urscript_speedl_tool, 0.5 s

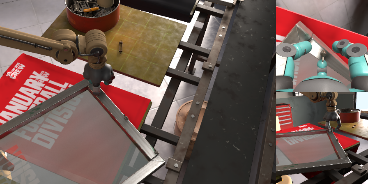R -96 950 711, 0 100 0, 83 0 -56, 45, tips 0 -33 119, 29 17 120, -28 16 120. Camera 1001, 5 81 58, 100 -6 0

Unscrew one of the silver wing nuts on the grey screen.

speedl(in_tool([0.000, 0.001, 0.000, -0.01, 0.00, 2.00]), a=5)
rq_move(167)
set_thumb([0.000, 0.000, 0.000])
set_index([0.000, 0.000, 0.000])
set_middle([0.000, 0.000, 0.000])
